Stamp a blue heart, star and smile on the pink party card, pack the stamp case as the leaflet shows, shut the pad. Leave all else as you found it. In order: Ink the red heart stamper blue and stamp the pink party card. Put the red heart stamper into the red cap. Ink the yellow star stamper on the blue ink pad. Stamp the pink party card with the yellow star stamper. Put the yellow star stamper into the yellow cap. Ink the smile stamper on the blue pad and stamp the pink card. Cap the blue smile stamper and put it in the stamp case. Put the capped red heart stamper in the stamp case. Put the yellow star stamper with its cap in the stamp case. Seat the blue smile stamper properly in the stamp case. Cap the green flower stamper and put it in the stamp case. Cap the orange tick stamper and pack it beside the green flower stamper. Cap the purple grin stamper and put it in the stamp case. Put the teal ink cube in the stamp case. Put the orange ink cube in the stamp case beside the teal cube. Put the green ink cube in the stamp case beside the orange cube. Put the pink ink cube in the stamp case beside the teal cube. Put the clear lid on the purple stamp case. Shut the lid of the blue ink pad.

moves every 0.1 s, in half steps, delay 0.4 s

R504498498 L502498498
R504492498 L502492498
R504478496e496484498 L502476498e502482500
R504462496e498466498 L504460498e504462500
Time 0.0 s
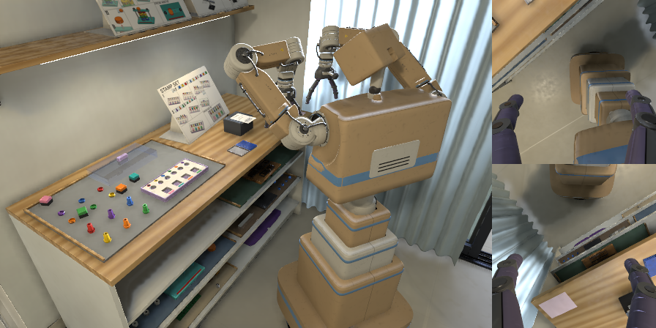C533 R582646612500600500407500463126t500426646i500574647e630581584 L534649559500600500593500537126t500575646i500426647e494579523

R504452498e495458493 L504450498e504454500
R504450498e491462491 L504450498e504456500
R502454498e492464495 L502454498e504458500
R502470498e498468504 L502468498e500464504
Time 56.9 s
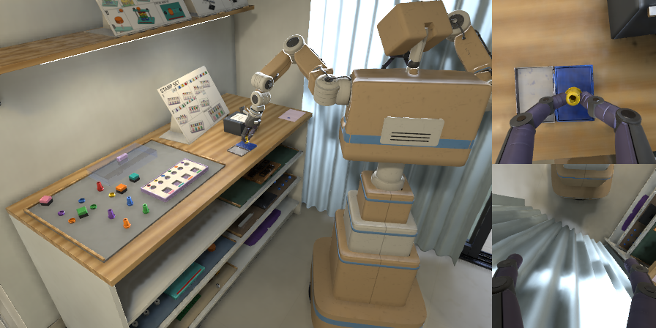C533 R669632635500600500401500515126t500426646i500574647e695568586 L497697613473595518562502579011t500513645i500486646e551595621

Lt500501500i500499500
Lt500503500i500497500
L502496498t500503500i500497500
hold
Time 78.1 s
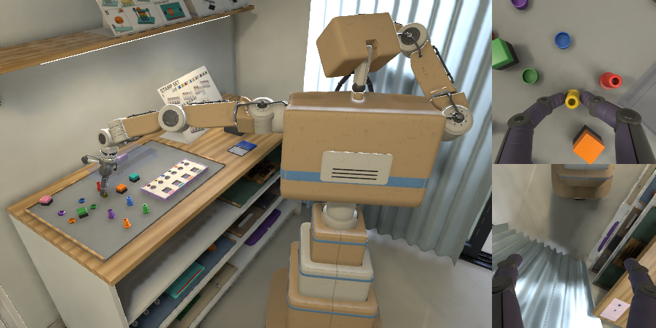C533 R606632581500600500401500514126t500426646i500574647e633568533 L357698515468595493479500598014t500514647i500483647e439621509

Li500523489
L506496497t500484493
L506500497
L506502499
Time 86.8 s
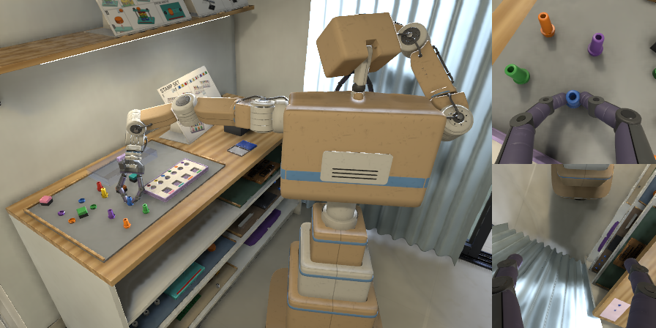C533 R606632581500600500401500514126t500426646i500574647e633568533 L386699503492581442401500514011t500513645i500485646e445623532

L532450525500514500500
L548462545500522500500
L561480557500528500500e590524600
L566490563498532500500e599528591
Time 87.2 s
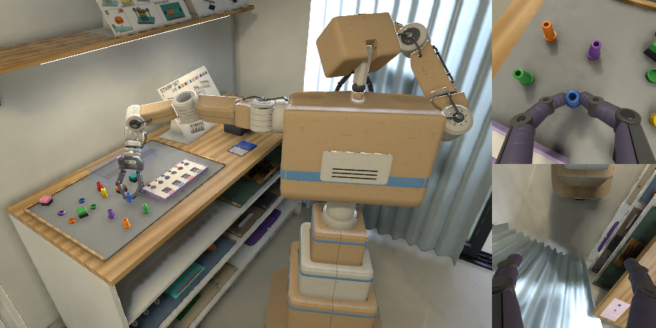C533 R606632581500600500401500514126t500426646i500574647e633568533 L388691505490581442402500518011t500513645i500485646e448619537

L564492565498534500500
L561492567498532500500
L557492568500532498500
L551492572500532498500
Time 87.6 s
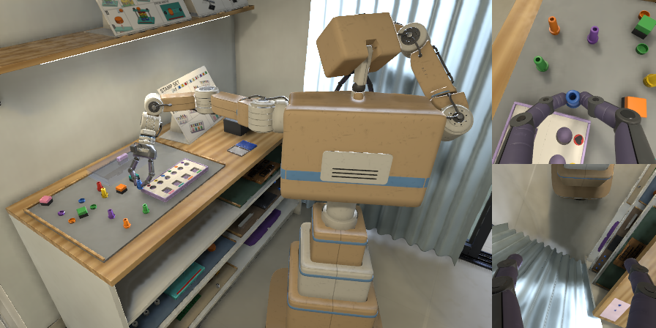C533 R606632582500600500401500514126t500426646i500574647e633568533 L400688519476581446408499539011t500513645i500485646e467623558

L549492575498532500500
L549492571498532500500e582502521
L552492566500532498500e581490516
L563492557500532498500e589494511
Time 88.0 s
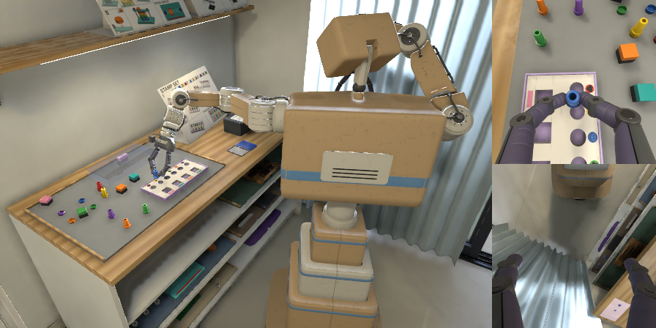C533 R606632581500600500401500514126t500426646i500574647e633568533 L410687533465581453419499559011t500513645i500485646e488628568

L568492541500530500500
L559492528500524500500
L543494516500516500500
L523498506500508500500
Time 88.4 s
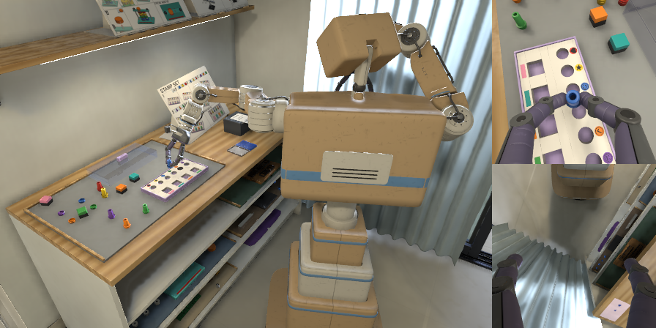C533 R606632582500600500401500514126t500426646i500574647e633568533 L422685548455581462436500577011t500513645i500485646e507628572

hold
L500496498
hold
hold
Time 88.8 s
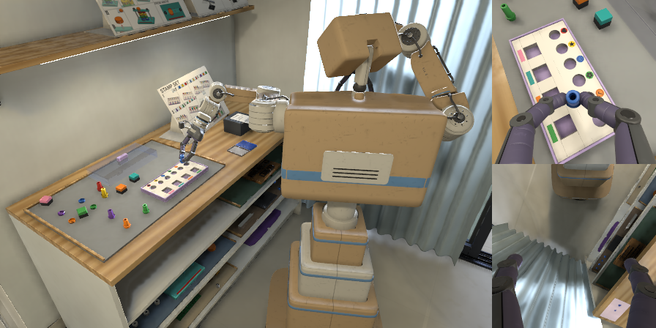C533 R606632581500600500401500514126t500426646i500574647e632568533 L431685553450581469447500585011t500513645i500485646e519629571

hold
hold
L500496498
hold
hold
